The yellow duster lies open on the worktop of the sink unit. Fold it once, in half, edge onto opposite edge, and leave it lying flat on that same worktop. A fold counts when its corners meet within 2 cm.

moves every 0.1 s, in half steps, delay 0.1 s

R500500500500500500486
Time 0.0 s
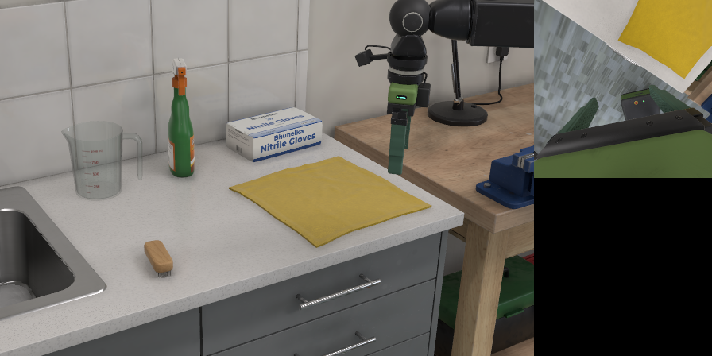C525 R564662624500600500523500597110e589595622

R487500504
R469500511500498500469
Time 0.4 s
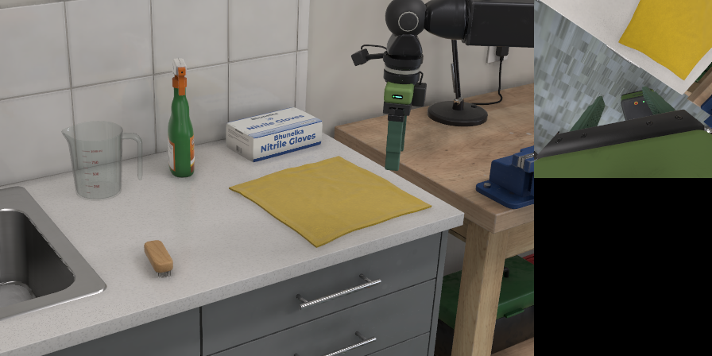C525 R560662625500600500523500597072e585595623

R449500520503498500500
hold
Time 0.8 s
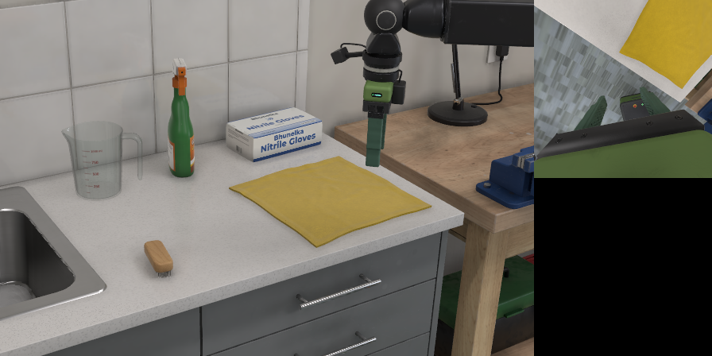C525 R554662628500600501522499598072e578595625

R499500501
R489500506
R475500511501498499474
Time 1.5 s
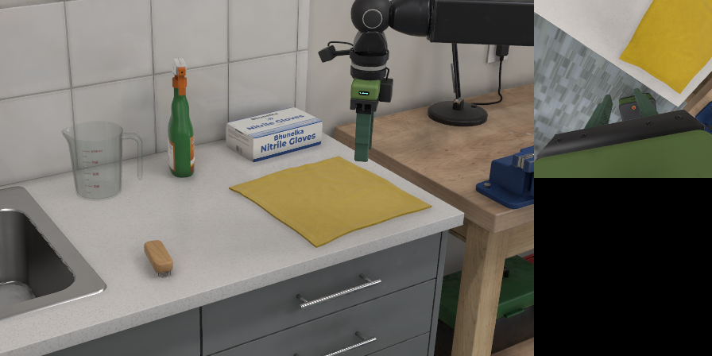C525 R545662632501600503520497598033e566595628

R414500535
R431500530503496500500
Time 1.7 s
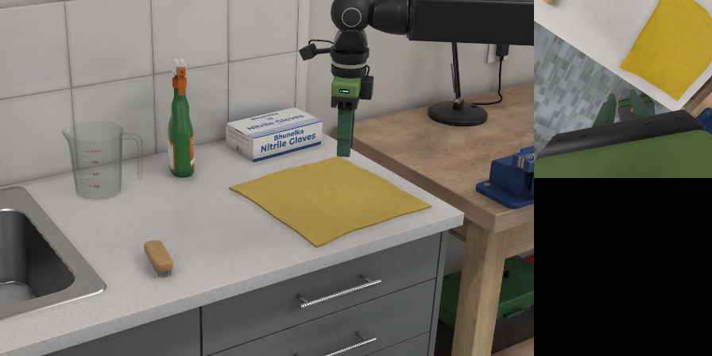C525 R536662635501600504519496598031e558595630

R458500520
R479500510
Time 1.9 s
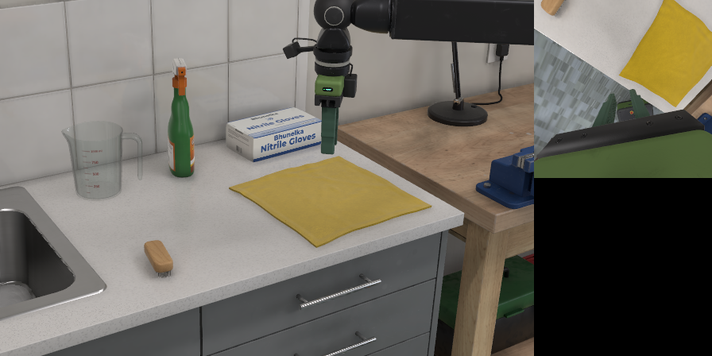C525 R531662637501600505518495598031e554595632

R493500504
hold
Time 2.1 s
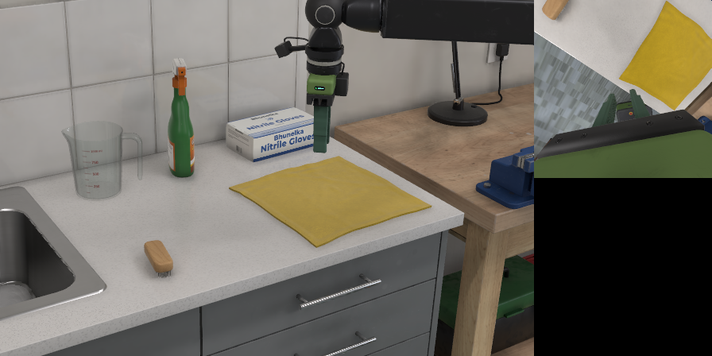C525 R529662638501600505518495598031e553595632

hold
hold
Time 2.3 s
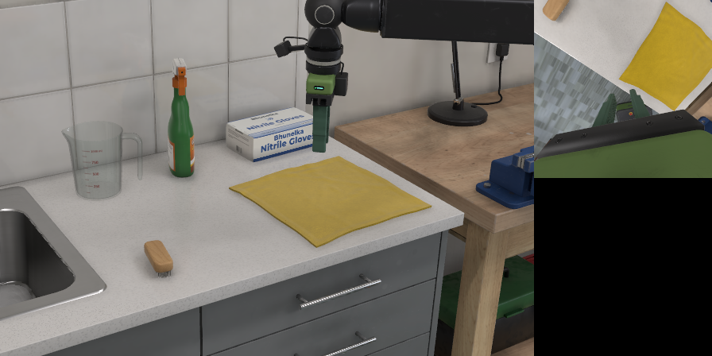C525 R529662638501600505518495598031e553595632

hold
R500506500
R500516500e501516499
R500528500e501528499
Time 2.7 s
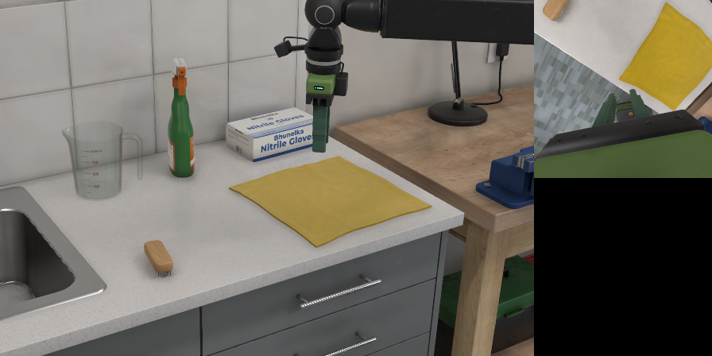C525 R529662638501600505518495598031e553596632

R500542500e501540499
R500554500e501550499
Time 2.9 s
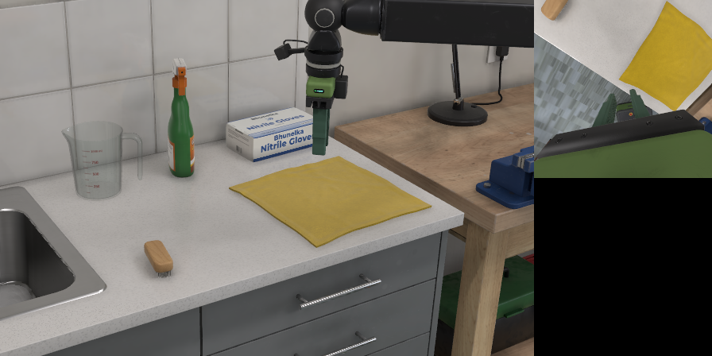C525 R529664638501600505518495598031e553599632

R500568500e501556501
R500572500e501558501
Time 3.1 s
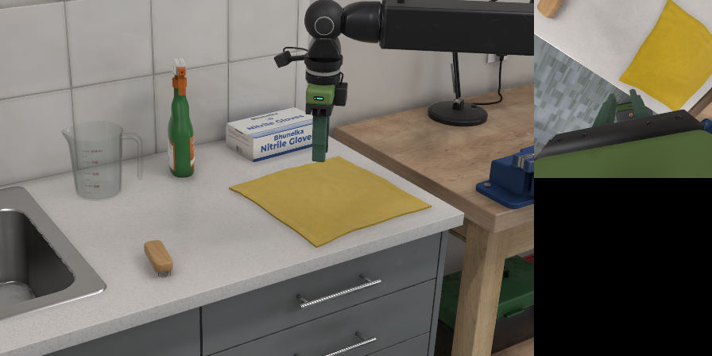C525 R529669638501600505518495598031e553603632

R500572500e501558501
R500570500e500558500
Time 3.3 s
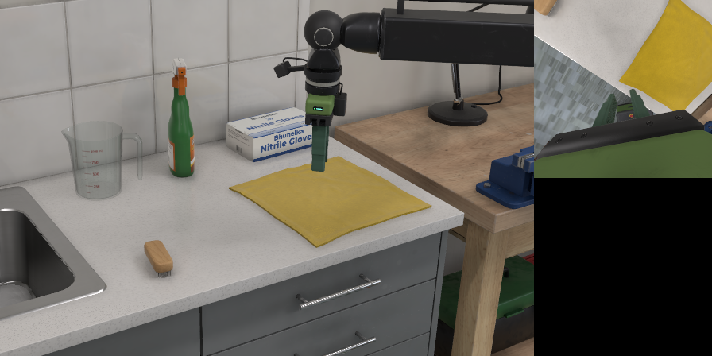C525 R529674638501600505518495598031e553608632

R500574500e500558500
R500572500e501558499
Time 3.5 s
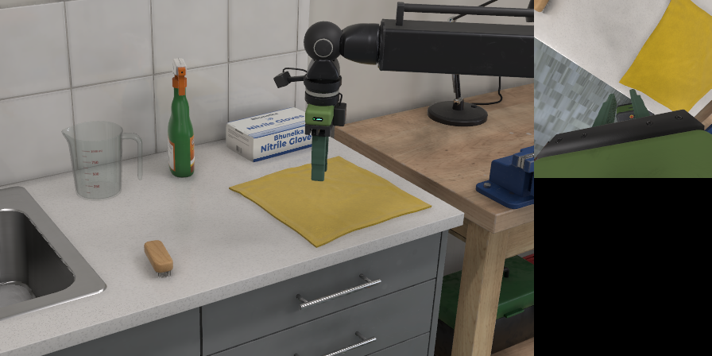C525 R529679638501600505518495598031e553613632

R500572500e501558499
R500570500e501558499
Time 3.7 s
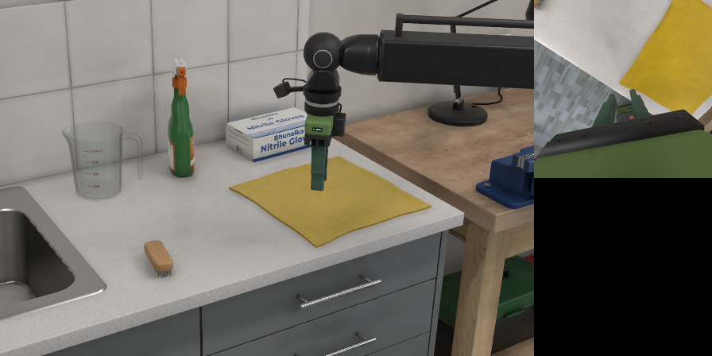C525 R529684638501600505518495598031e553618632

R500572500e500558500
R500570500e500558500
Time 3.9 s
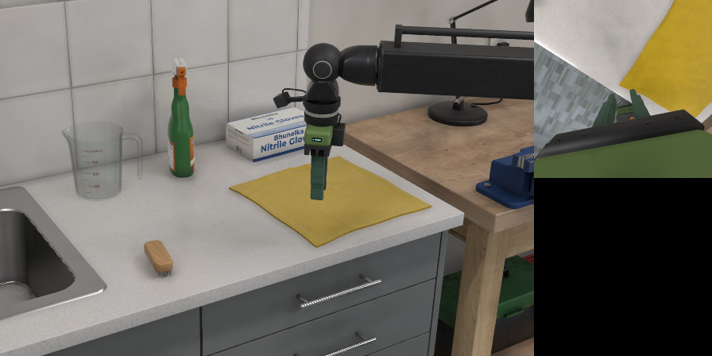C525 R529689638501600505518495598031e553623632

R500572500e500558500
R500570500e500558500
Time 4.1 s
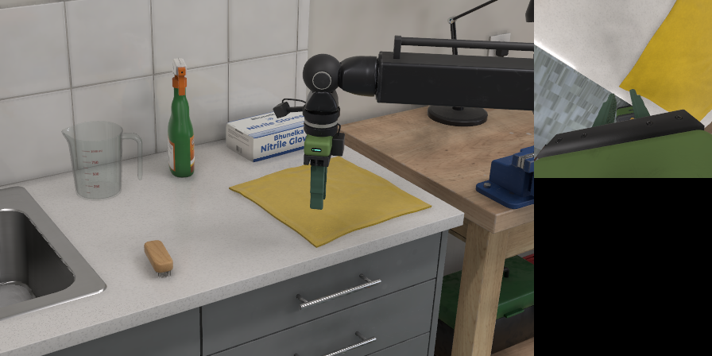C525 R529694638501600505518495598031e553628632

R500570500e500558500
R500570500e500558500
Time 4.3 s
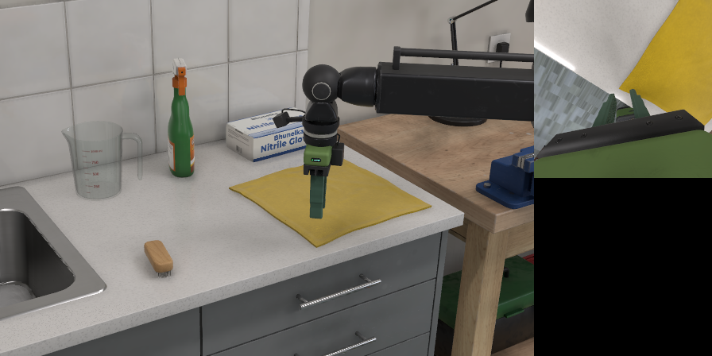C525 R529699638501600505518495598031e553633632

R500570500e500558500
R500564500e501558499
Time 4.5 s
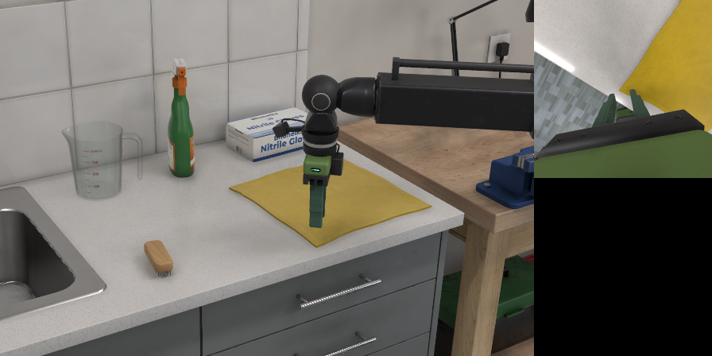C525 R529704638501600505518495598031e553638632

R500554500e500554497
R500540500e500540497
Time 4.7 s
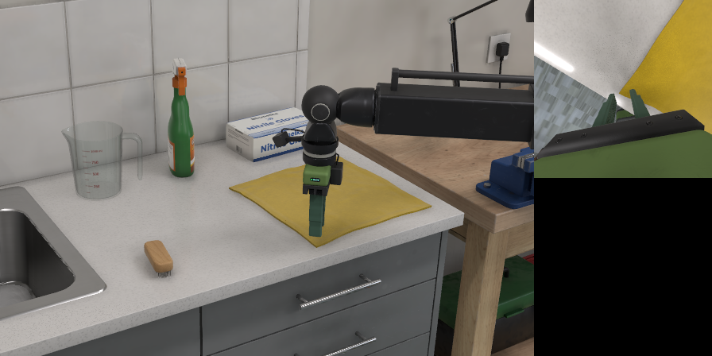C525 R529709638501600505518495598031e553643632

hold
hold
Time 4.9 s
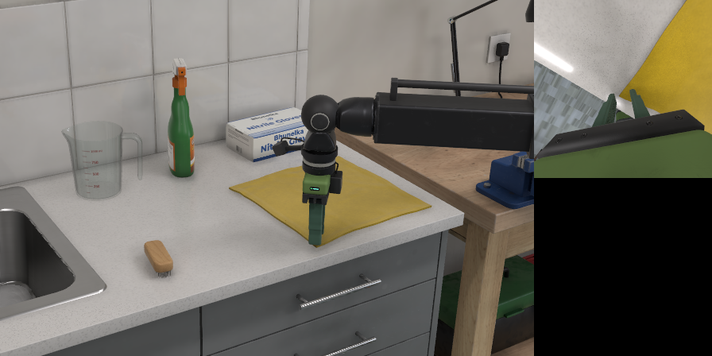C525 R529712638501600505518495598031e553646632

hold
hold
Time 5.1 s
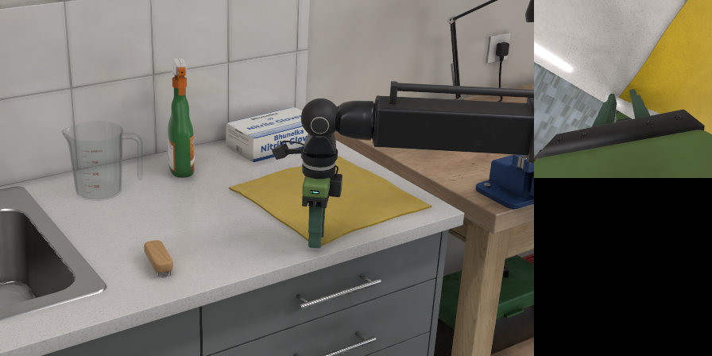C525 R529713638501600505518495598031e553646632

hold
R499502501
R499504501
R500506500
R500508500
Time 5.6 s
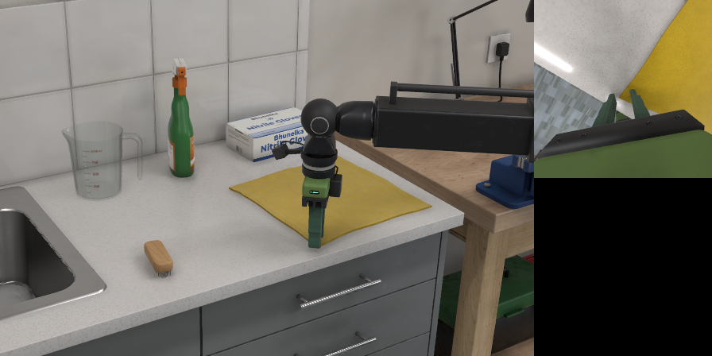C525 R529713638501600505518495598031e553646632

R500508500
R500510500
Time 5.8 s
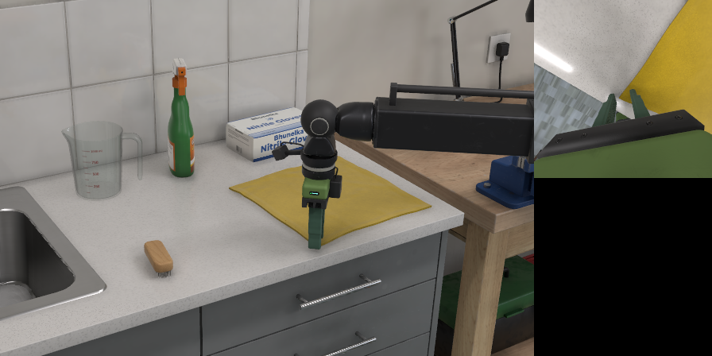C525 R529714638501600505518495598031e553647632

R500510500
R500512500
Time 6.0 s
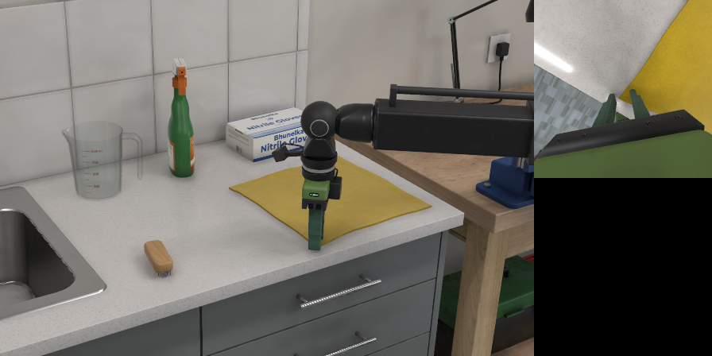C525 R529715638501600505518495598031e553648632

R500500500e500500500
hold
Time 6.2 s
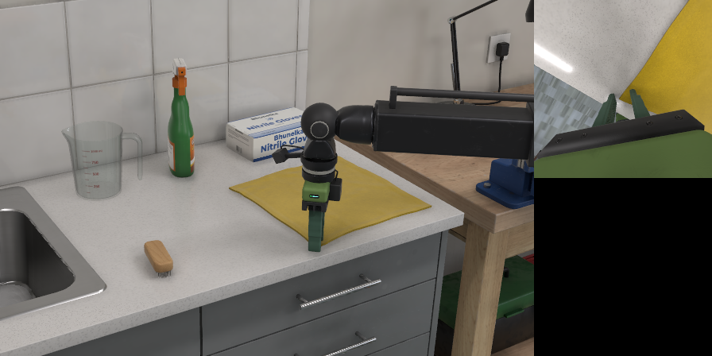C525 R529715638501600505518495598031e553648632

hold
hold
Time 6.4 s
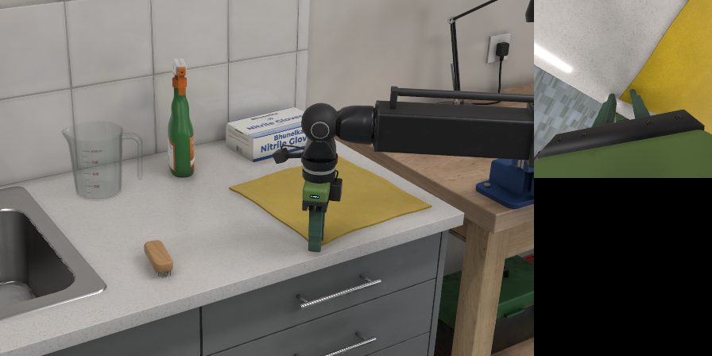C525 R529715638501600505518494598031e553648632

hold
R499500501500500500492
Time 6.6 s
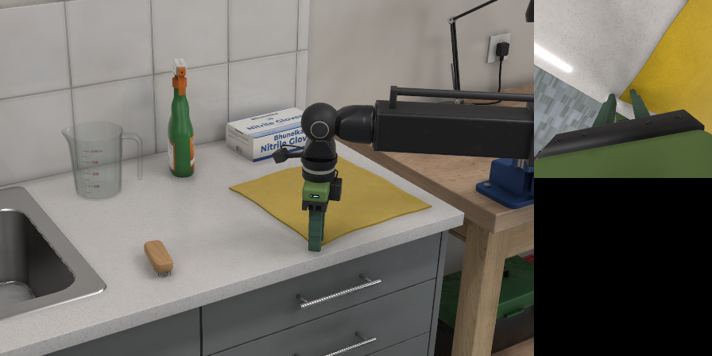C525 R529715638501600505518495598031e553648632

R500500503
R501500507500500500485
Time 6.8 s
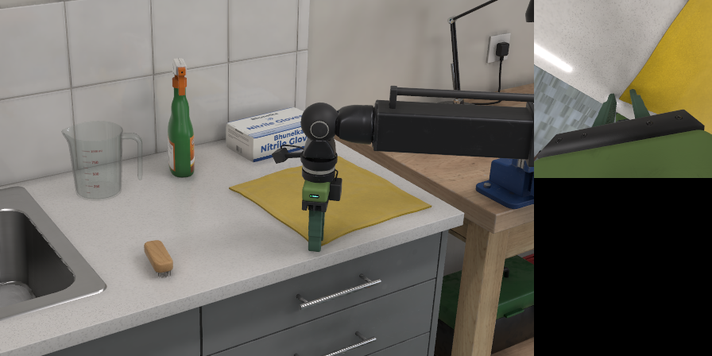C525 R529715638501600505518495598024e553648632

R501500507
R501500510500500500493
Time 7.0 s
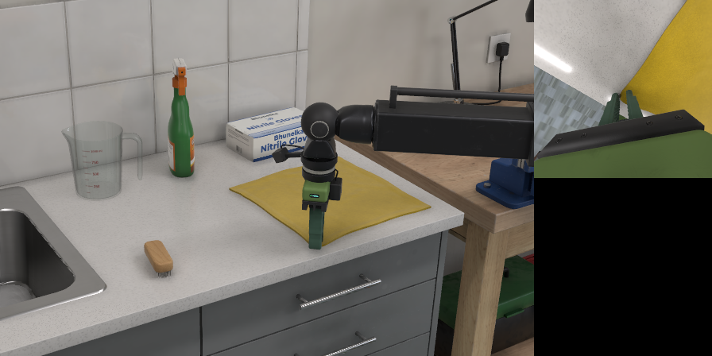C525 R529715639501600505518495598016e553648633

R503500511
R501500510500500500495
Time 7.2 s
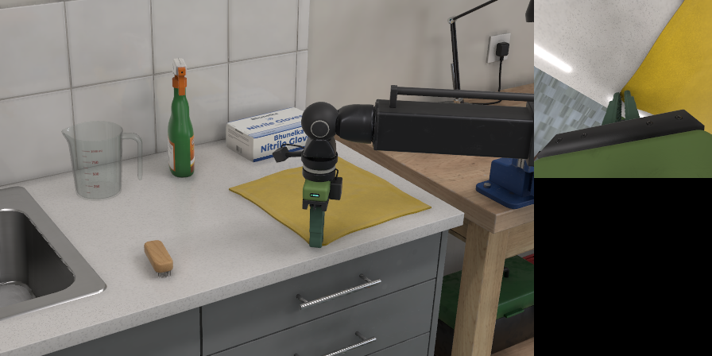C525 R530715639501600505518495598008e553648633

R501500510
R501500507
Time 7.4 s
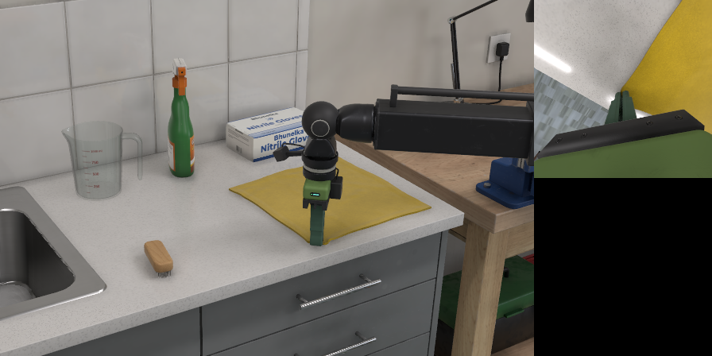C525 R530715640501600505518494598002e554648634

R501500507
R501500507499500501500
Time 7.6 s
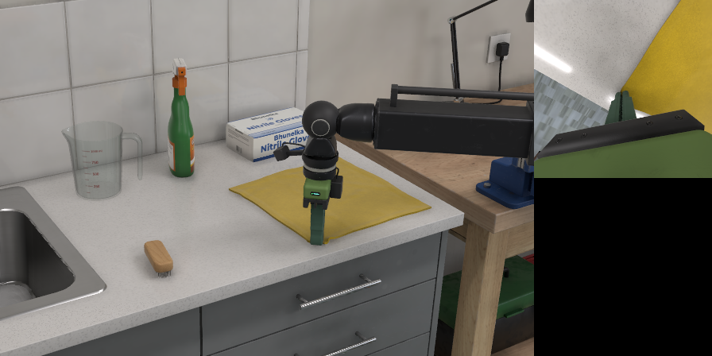C525 R530715641501600505518495598002e554648634

R500502506492504508500
R500500506486508517500
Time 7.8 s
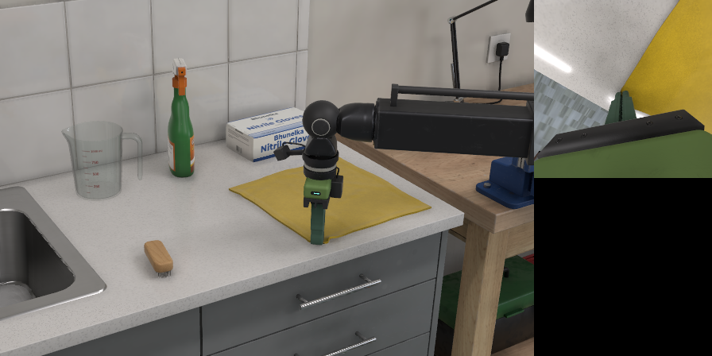C525 R530715641501600505518495598002e555648636

R501496504476516527500
R501490504469520534500
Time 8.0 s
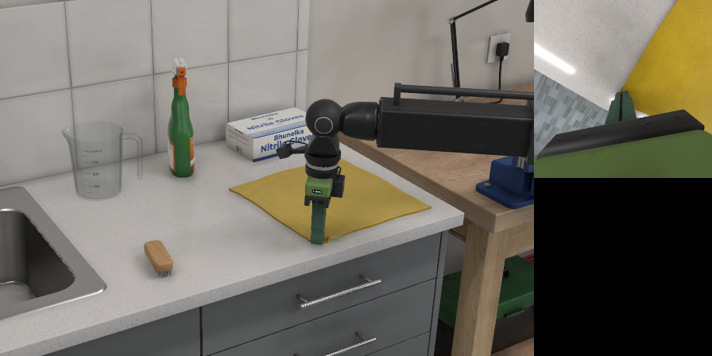C525 R530715641496600501521500598002e559648639

R503482506463528537500
R504472507462536535500
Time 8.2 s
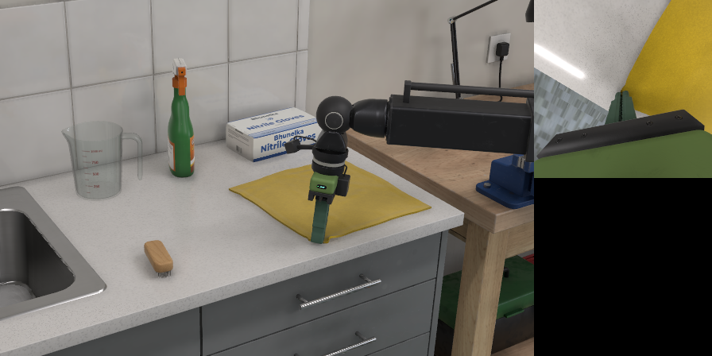C525 R530714642486599492526511596002e566648644

R506464508459540532500
R507456510456542530500
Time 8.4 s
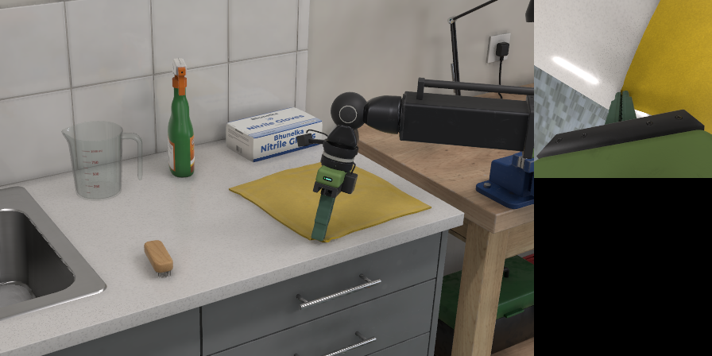C525 R531712642475595484534525591002e574648649

R510450516455542528500
R514444517452540525500
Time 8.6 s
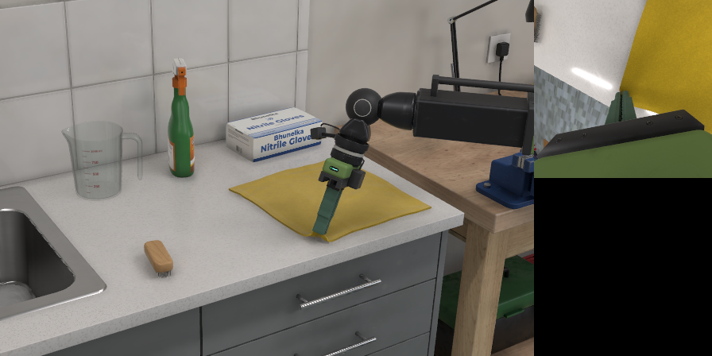C525 R531708643465590476542539582002e581648654

R520436525450540524500
R524432533449538523500
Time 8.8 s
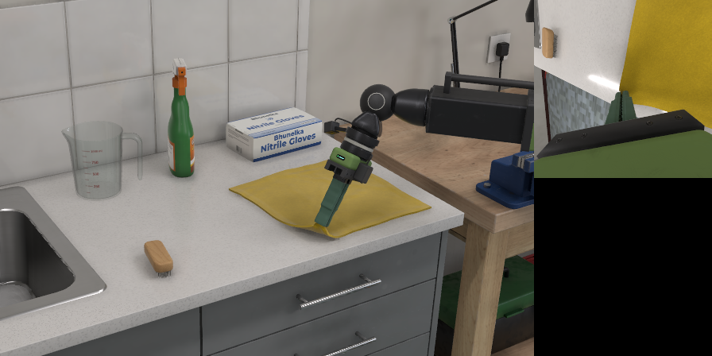C525 R532704645455584469547552571002e588648660

R535426541448536521500
R547422547446534520500
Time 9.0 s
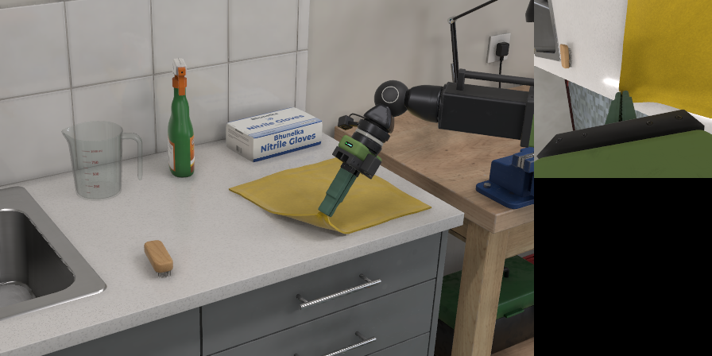C525 R535698647446575463551565557002e596648665

R562420557445534515500
R575422567443532511500
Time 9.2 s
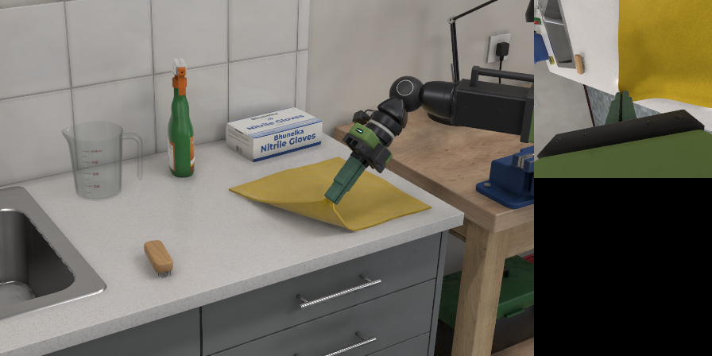C525 R539692651438566458552575541002e605648671

R586428575445528507500
R595438578449524503500
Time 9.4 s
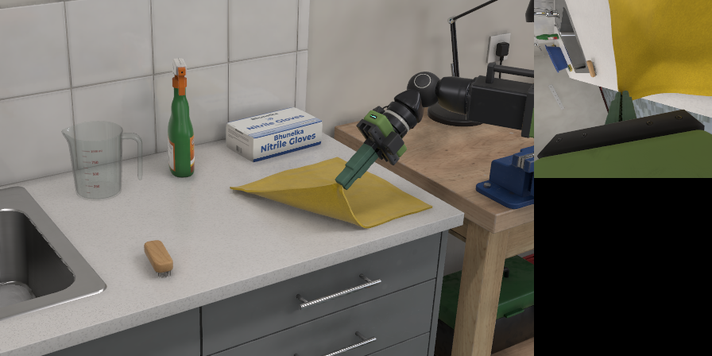C525 R545686657432557454553582524002e614648678

R603454575456522496500
R610474571462520490500
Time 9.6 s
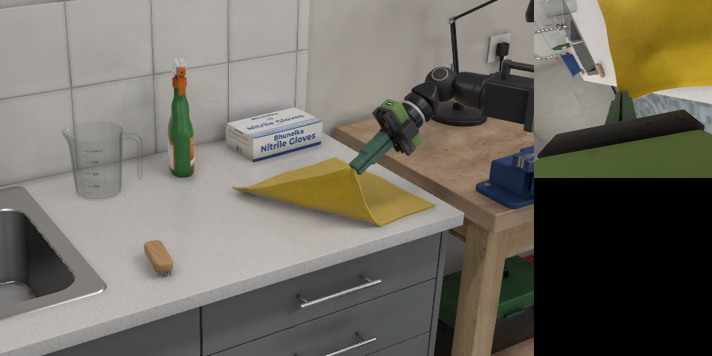C525 R553681664428550451553584508002e624648684

R612500561470520479500
R610522551476518470500
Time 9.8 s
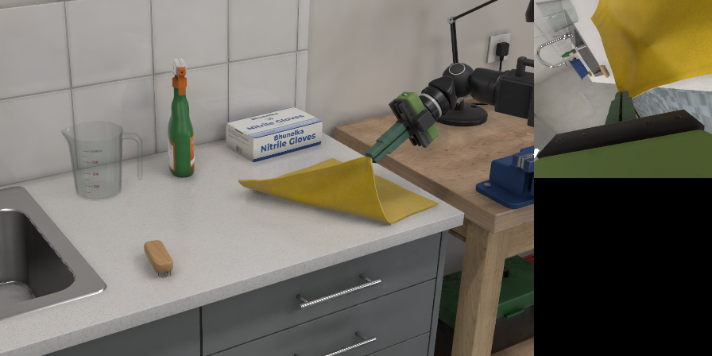C525 R562679670427547450556583496002e632648688

R595536538483518466500
R574540528490514467500
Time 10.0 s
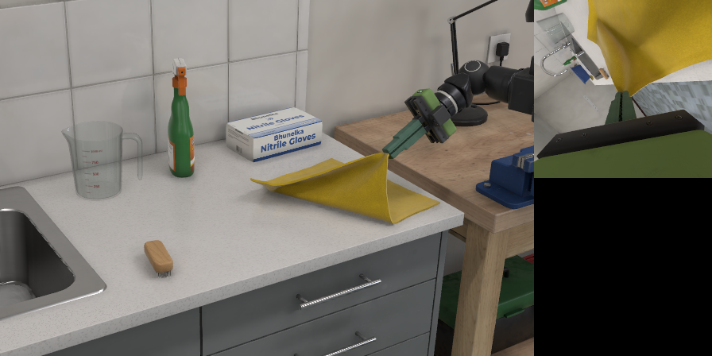C525 R571681674428549451562578487002e639648690

R545532517494510477500
hold
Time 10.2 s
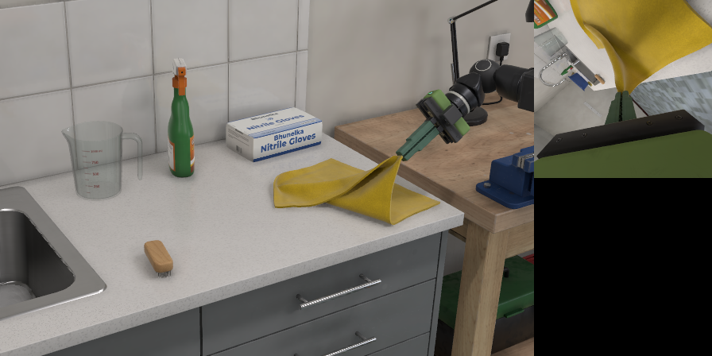C525 R577684676430553452567572482002e642648691

hold
R503504500500500497500
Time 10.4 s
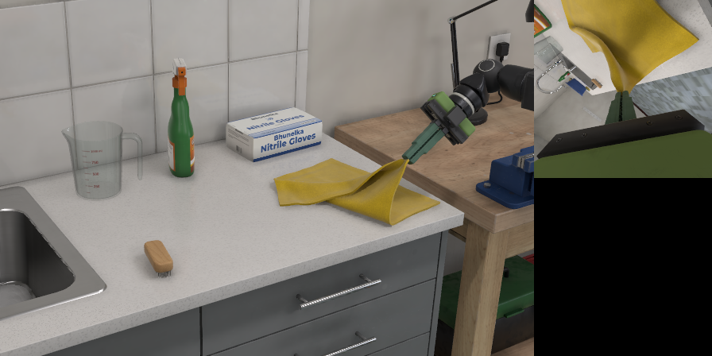C525 R578685677431556453569569481002e642648691

hold
hold
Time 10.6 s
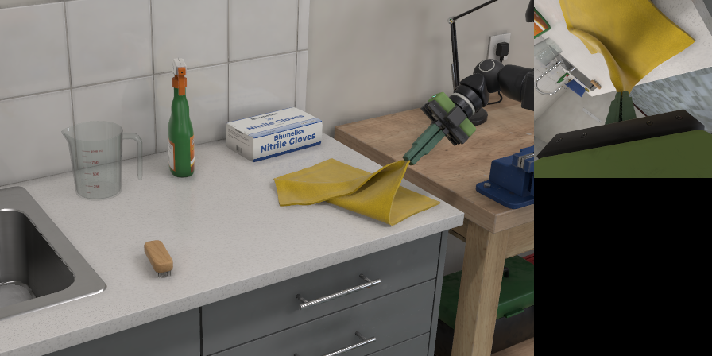C525 R579685677432556453570569481002e642648691

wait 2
R520504509500500497500
R540512517503500494500
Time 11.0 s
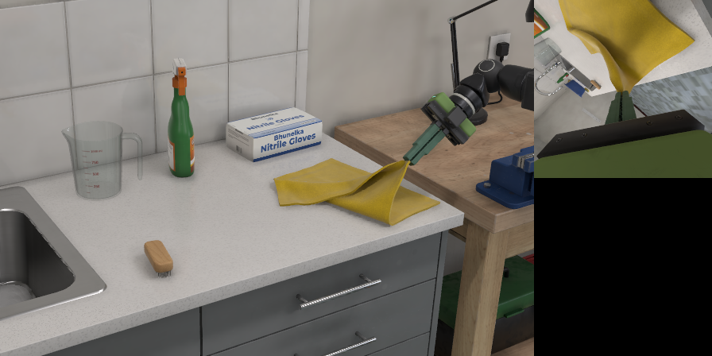C525 R579686677432556453570569481002e643648691

R561532530506498483500
R569556535513496470500
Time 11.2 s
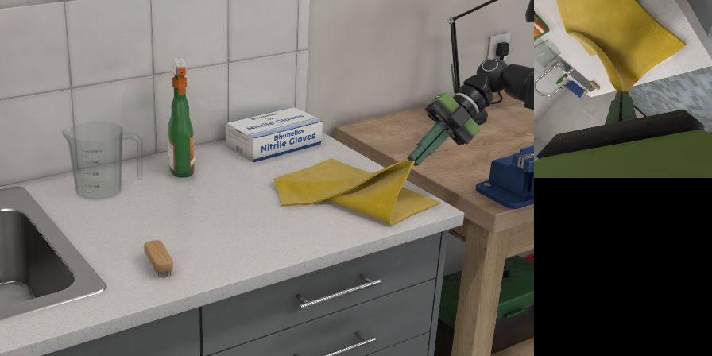C525 R584687679433559454572567482002e646648692

R565576537520496460500
R555582533526498458500
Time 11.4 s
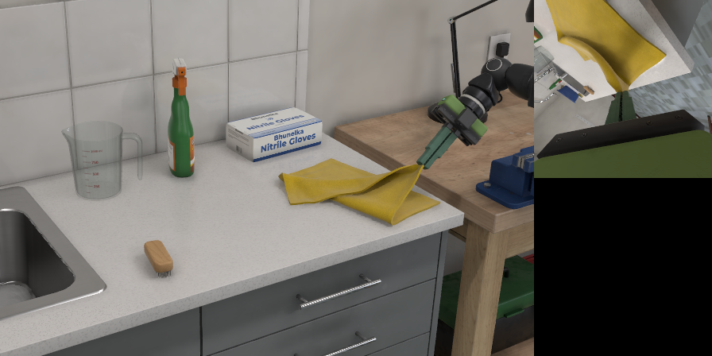C525 R589693682440567456578560485002e647648694

R540572525525498460500
R525556517523500469500
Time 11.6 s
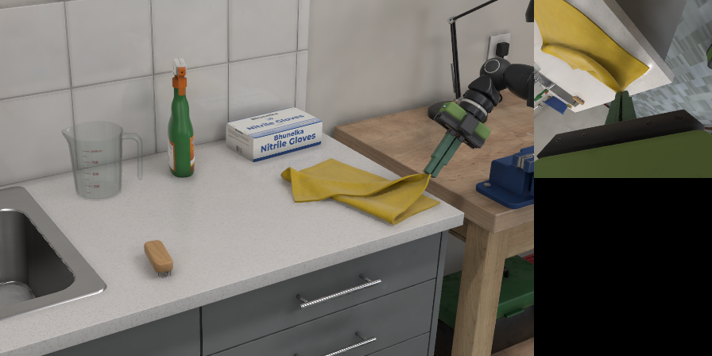C525 R593699684448576461585552490002e645648693

R516534510514500480500
R507518504
